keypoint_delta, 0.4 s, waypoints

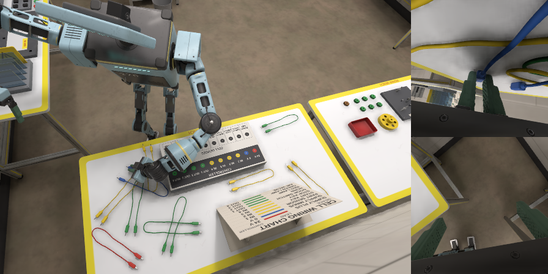R -724 753 453, -4 94 -34, -99 0 10, 110. L -294 1039 358, -72 64 27, -36 0 -93, 12. Base. Camera 1056, 6 88 46, 100 -7 0

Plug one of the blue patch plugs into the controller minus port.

R519524505529496534533499452 L476342498539535496541545467 B500500500
